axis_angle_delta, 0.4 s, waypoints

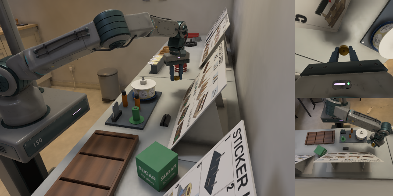R 500 479 840, -1 1 -100, -80 -61 1, 31. Camera 745 -404 1235, -37 80 -48, 92 38 -6

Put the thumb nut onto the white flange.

position: -2.9 -2.6 6.7; rotation: 0.03 0.02 1.00 15.5; gripper: 2.1
